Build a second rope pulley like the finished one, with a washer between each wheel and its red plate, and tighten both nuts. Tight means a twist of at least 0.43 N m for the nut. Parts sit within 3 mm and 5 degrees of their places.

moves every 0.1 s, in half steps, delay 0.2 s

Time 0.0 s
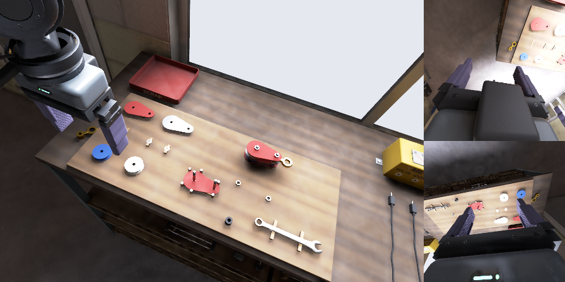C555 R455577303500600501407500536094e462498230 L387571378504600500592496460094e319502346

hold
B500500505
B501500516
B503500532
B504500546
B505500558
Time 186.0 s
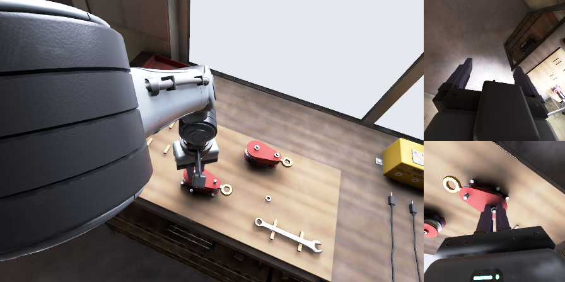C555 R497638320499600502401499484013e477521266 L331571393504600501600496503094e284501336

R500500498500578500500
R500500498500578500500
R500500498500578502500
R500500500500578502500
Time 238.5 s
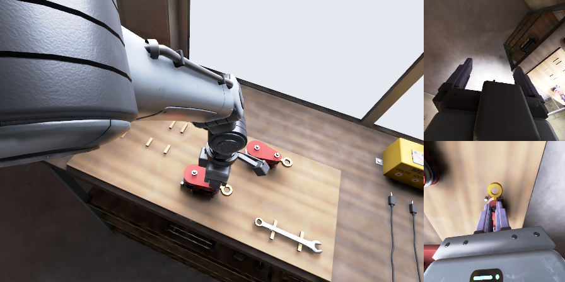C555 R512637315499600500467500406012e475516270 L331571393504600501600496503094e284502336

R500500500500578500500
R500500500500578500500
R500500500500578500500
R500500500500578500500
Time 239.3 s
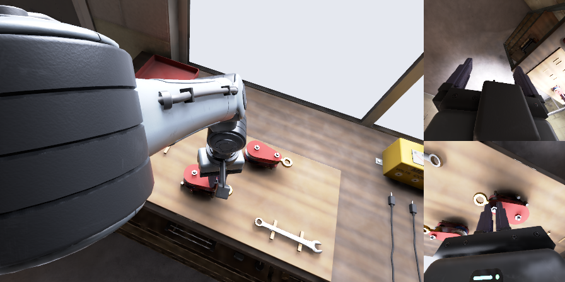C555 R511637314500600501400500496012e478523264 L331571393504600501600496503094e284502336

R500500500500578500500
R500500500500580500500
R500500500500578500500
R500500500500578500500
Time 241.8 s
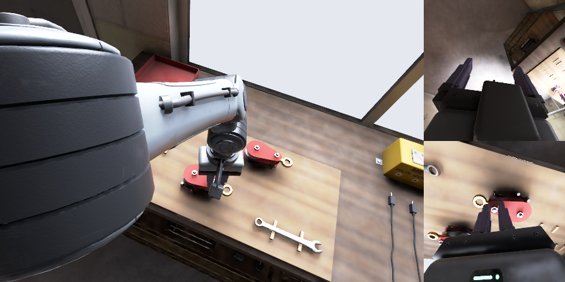C555 R511637314499600501404500473020e477521266 L331571393503600501600497503094e284502336

R500500500500382500500
R500500500500382498500
R500500500500382498500
R500500500500382500500
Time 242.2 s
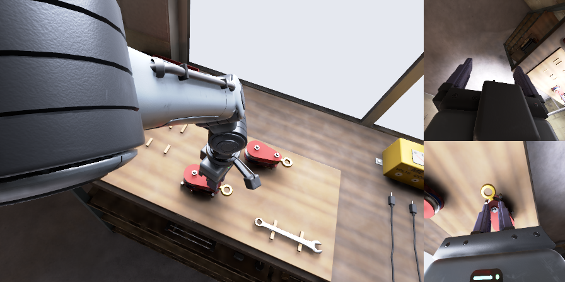C555 R512637314499600500461500408020e475516271 L331571393503600501600497503094e284502336

R500500500500396500500
R500498500500442500500
R498500500500482500500
R500500500
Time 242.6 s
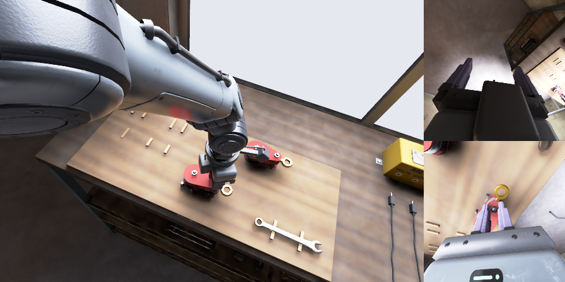C555 R512637315499600499530500404020e473512275 L331571393503600501600497503094e284502336

hold
hold
R500500500500500500497
R500500500500500500497
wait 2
R500500500500500500497
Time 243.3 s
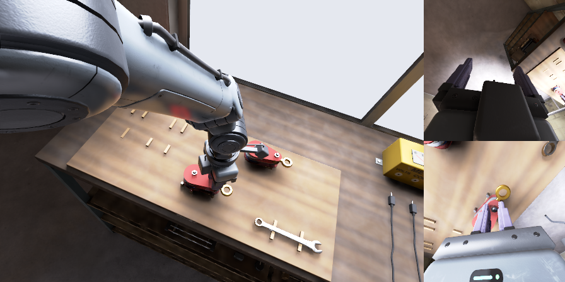C555 R512637315499600500531500405020e473512275 L331571393504600501600496503094e284502336

R500500500500500500497
hold
R500500500500500500497
hold
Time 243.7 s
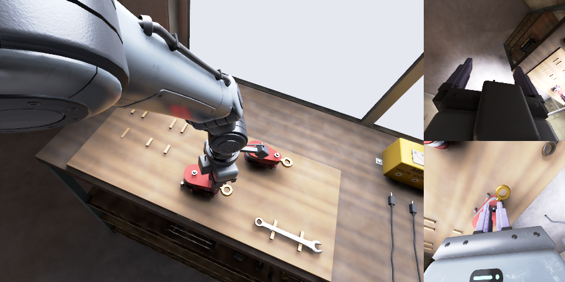C555 R512637315499600500531500405014e473512275 L331571393504600501600496503094e284502336

R500500500500500500497
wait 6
R500500500500510500500
R500500500500540500500
R500500500500566500500
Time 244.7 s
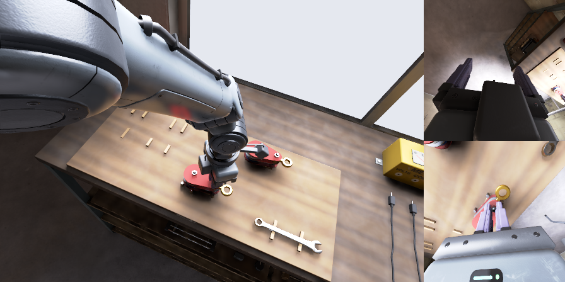C555 R512637315499600500528500404012e474513275 L331571393504600501600496503094e284502336

R500500500500578500500
R500500500500580500500
R500500500500578500500
R500500500500578500500
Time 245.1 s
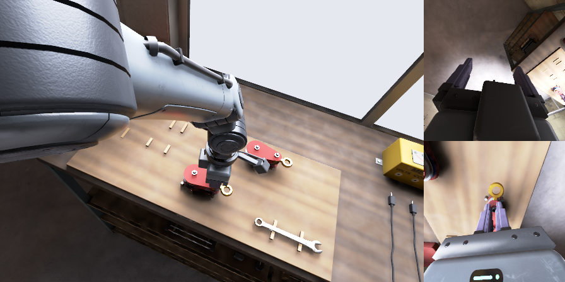C555 R512637315499600500473500404012e475516271 L331571393504600501600496503094e284502336

R500500500500578500500
R500500500500578500500
R500500500500578500500
R500500500500578500500
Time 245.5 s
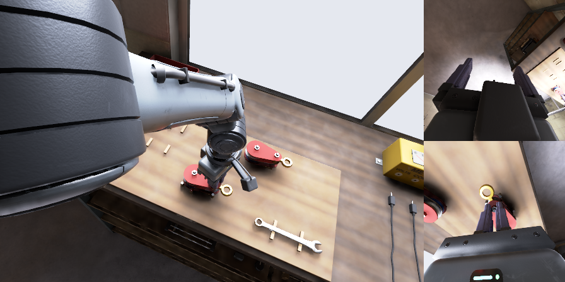C555 R511637314499600500424500435012e476519268 L331571393504600501600496503094e284502336

R500500500502578500500
R500500500502578500500
R500500500500578500500
R500500500500578500500
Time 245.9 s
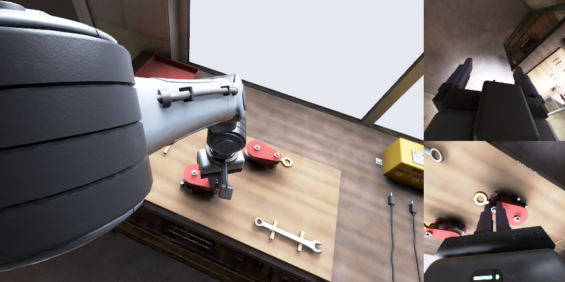C555 R511637314500600501401500489012e477522264 L331571393504600501600496503094e284502336

R500500500500578500500
R500500500500580500500
R500500500500578500500
R500500500500578500500
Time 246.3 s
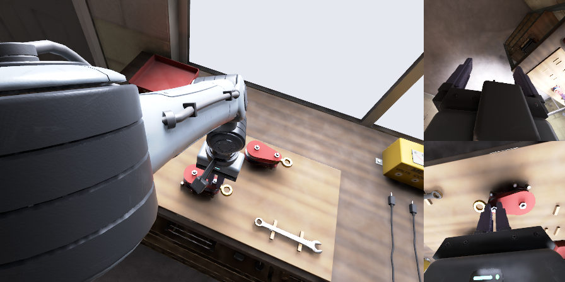C555 R510637314501600501412500547012e478525262 L331571393504600501600496503094e284502336

R500500500500578500500
R500500500500578500500
R500500500500568500500
R500500500500540500500
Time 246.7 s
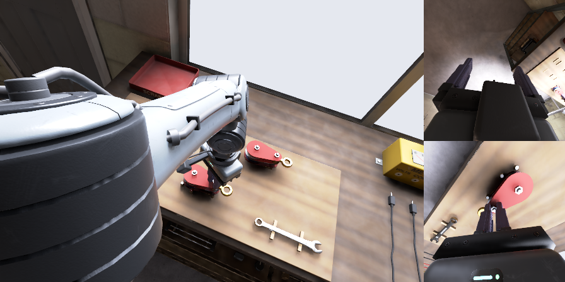C555 R510637315501600501447500585012e479528261 L331571393504600501600496503094e284502336

hold
hold
R500500500500500500508
hold
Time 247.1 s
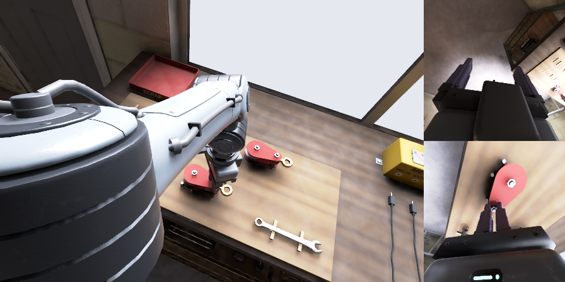C555 R509637315501600500470500596012e479529260 L331571393504600501600496503094e284502336

hold
hold
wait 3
R500500500500486500500
R500500500500440500500
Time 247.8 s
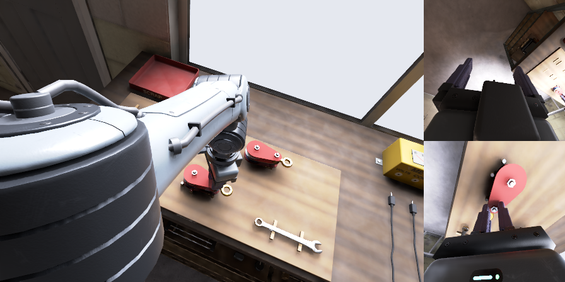C555 R509637315501600500470500595020e479529260 L331571393504600501600496503094e284502336

R500500500500400500500
R500500500500384500500
R500500500500382500500
R500500500500382500500
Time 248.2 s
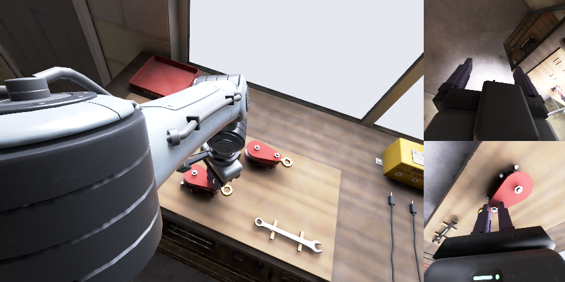C555 R510638314501600501426500568020e478526262 L331571393503600501600496503094e284502336

R500500500500382500500
R500500500500382500500
R500498500500382500500
R500498500500382500500
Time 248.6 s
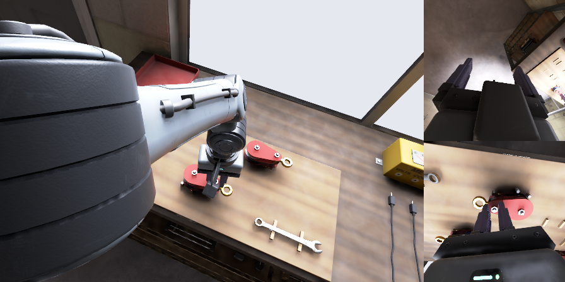C555 R511638314500600501401500485020e477521266 L331571393503600501600496503094e284502336

R500500500500382500500
R500500500500382498500
R500500500500382498500
R498500501500382500500
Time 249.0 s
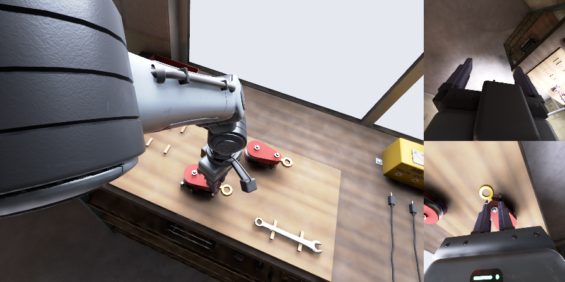C555 R512637314499600501450500413020e475516270 L331571393503600501600497503094e284502336

R500500502500396500500
R502500499500442500500
R500500498500482500500
hold
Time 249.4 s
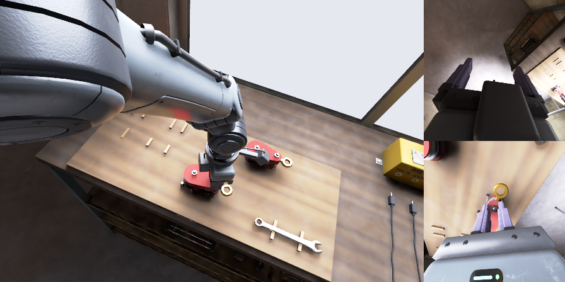C555 R512637315499600500527500404020e474513275 L331571393503600501600497503094e284502336

hold
hold
R500500500500500500497
R500500500500500500497
hold
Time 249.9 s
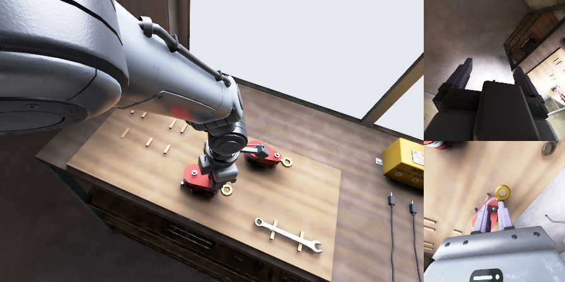C555 R512637315499600500530500405020e474512275 L331571393504600501600496503094e284502336

R500500500500500500497
hold
R500500500500500500497
hold
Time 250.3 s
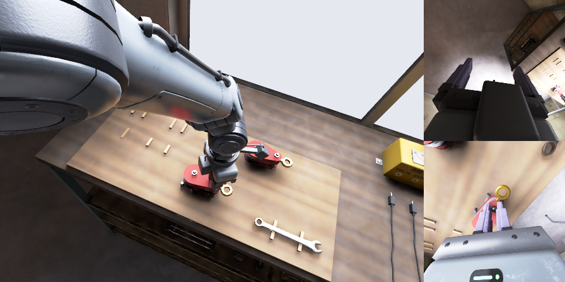C555 R512637315499600500530500405015e474512275 L331571393504600501600496503094e284502336

R500500500500500500497
hold
R500500500500502500497
hold
R500500500500500500500
hold
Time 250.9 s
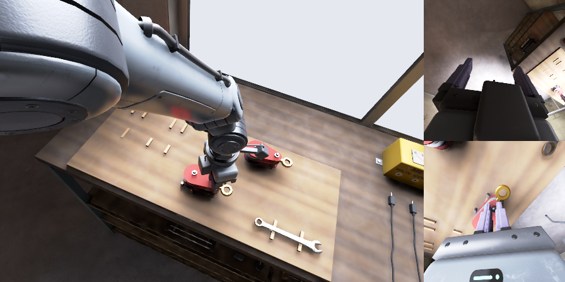C555 R512637315499600500529500404012e474512275 L331571393504600501600496503094e284502336

hold
R500500500500510500500
R500500500500540500500
R500500500500566500500
R500500500500576500500
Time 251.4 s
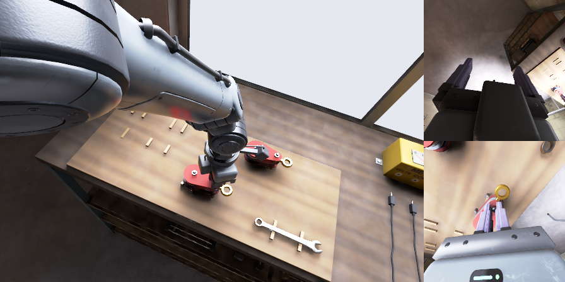C555 R512637315499600500517500401012e474513274 L331571393504600501600496503094e284502336

R500500500500578500500
R500500500500578500500
R500500500500578500500
R500500500500578500500
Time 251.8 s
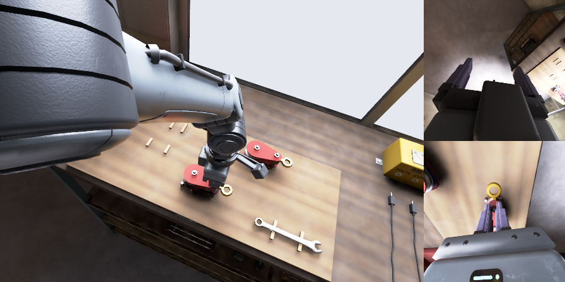C555 R512637315500600500459500409012e475516270 L331571393504600501600496503094e284502336

R500500500500580500500
R500500500502580500500
R500500500502578500500
R500500502500578500500
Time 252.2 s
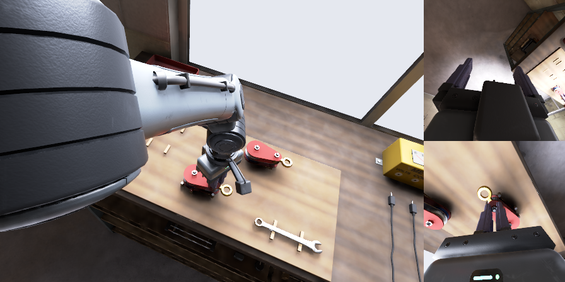C555 R511637314500600501415500448012e477520267 L331571393504600501600496503094e284502336

R500500500500578500500
R500500500500578500500
R500500500500578500500
R500500500500578500500
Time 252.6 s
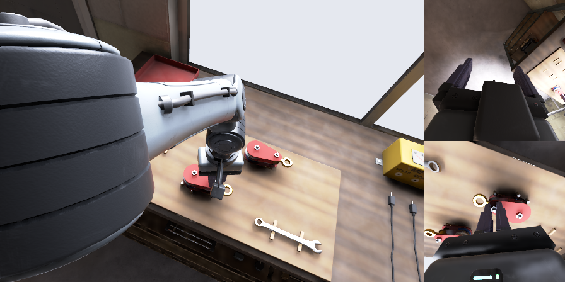C555 R510637314501600501400501505012e478523264 L331571393504600501600496503094e284502336

R500500500500578500500
R500500500500578500500
R500500500502578500500
R500500500502578500500
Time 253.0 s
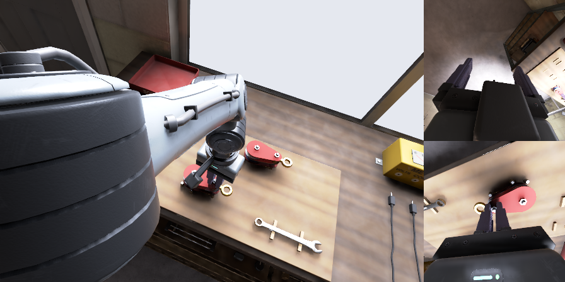C555 R510638314501600500420501560012e478526262 L331571393504600501600496503094e284502336

R500500500500578500500
R500500500500570500500
R500500500500540500500
hold
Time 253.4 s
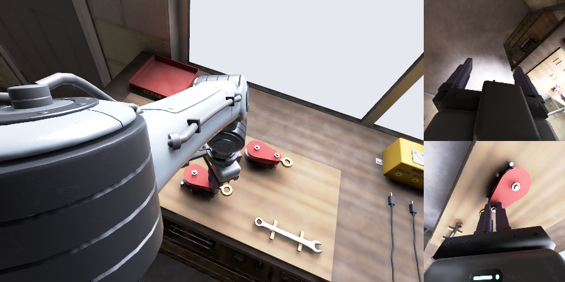C555 R509638315501600500465500594012e479529260 L331571393504600501600496503094e284502336

hold
R500500500500500500508
hold
hold
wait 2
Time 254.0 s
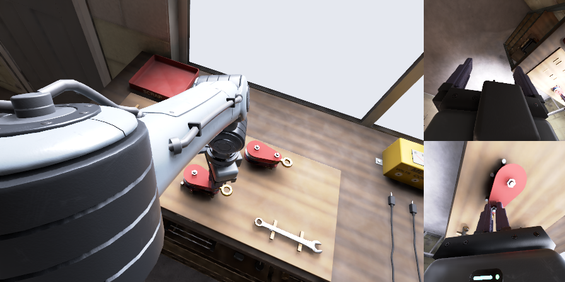C555 R509638315501600500471500596012e479529260 L331571393504600501600496503094e284502336

hold
hold
R500500500500486500500
R500500500500440500500
R500500500500400500500
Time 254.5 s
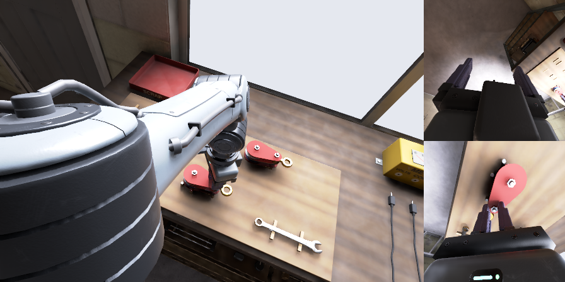C555 R509638315501600500467500594020e479529260 L331571393504600501600496503094e284502336

R500500500500384500500
R500500500500382500500
R500500500500382500500
R500500500500382500500
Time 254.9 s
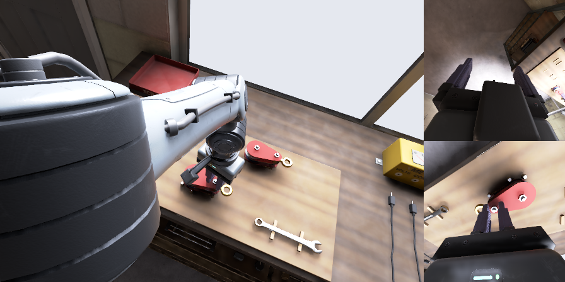C555 R510638314501600501408500540020e478525263 L331571393503600501600496503094e284502336

R500500500500382500500
R500498500500382500500
R500498500500382500500
R500500500500382500500
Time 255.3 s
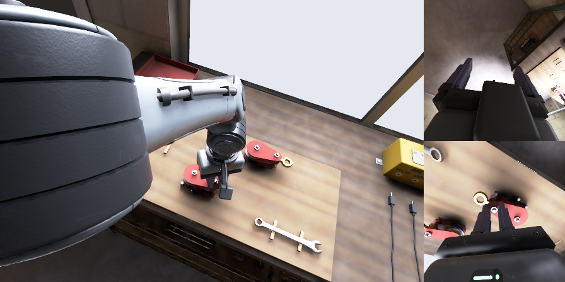C555 R511638314500600501412500453020e477520267 L331571393503600501600497503094e284502336

R500500500500382498500
R500500500500382498500
R500500502500382500500
R500500502500396500500
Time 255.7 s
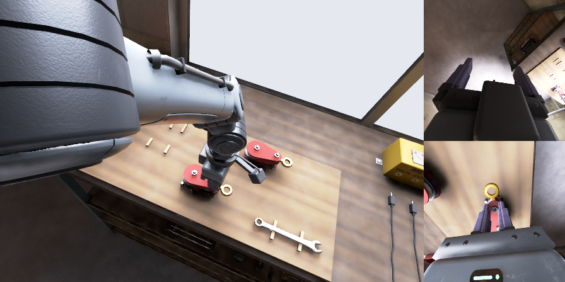C555 R512638315500600500481500402020e475515272 L331571393503600501600497503094e284502336

R500500498500442500500
R500500498500482500500
hold
hold
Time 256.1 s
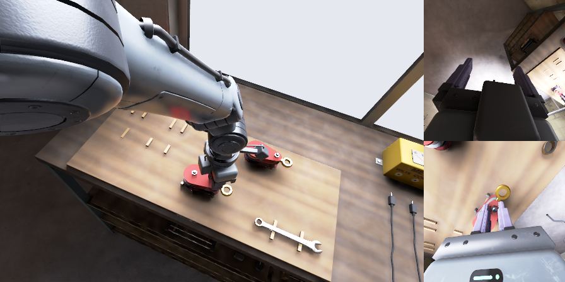C555 R512638315499600500530500405020e474513275 L331571393503600501600497503094e284502336

hold
R500500500500502500497
R500500500500500500497
hold
hold
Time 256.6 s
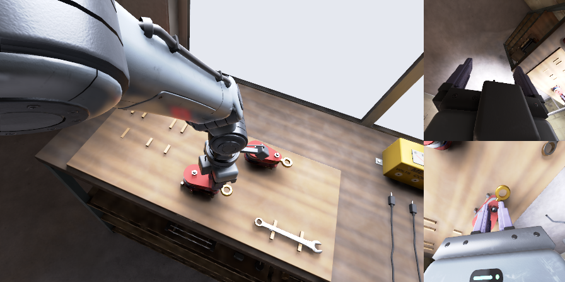C555 R512637315499600500529500404020e474513275 L331571393504600501600496503094e284502336

R500500500500500500497
R500500500500500500497
hold
R500500500500502500497
hold
